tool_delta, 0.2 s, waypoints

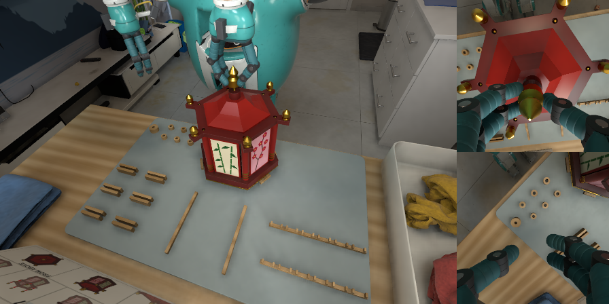R -252 292 586, 1 100 -3, 50 -3 -86, 30, tips 0 -24 145, 12 23 146, -12 23 147. L -5 274 466, -1 100 2, 85 2 -52, 17, tips 0 17 145, 12 -18 147, -12 -16 146. Base. Camera 1340, -5 74 67, 100 7 0

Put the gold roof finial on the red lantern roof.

Rt500501500i500500500m500501500 L500500502500500500485t500483493i500516494m500511496 B500500500
